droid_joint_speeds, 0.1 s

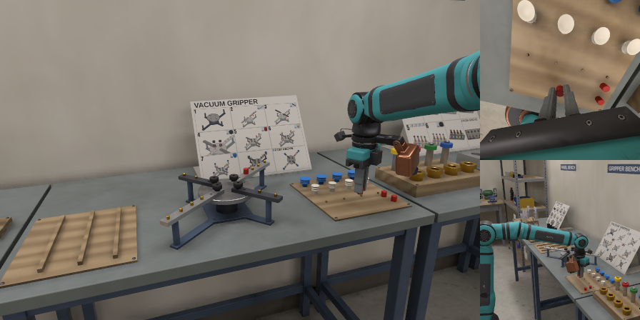R joints 13 1 105 0 75 142, 641 -137 51, 0 0 -100, 41 -91 0, 15. Camera -25 487 412, 89 -35 -30, -37 -93 -2

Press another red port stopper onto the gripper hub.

[-0.08, 0.05, -0.16, 0.00, 0.13, -0.01, 1.00]
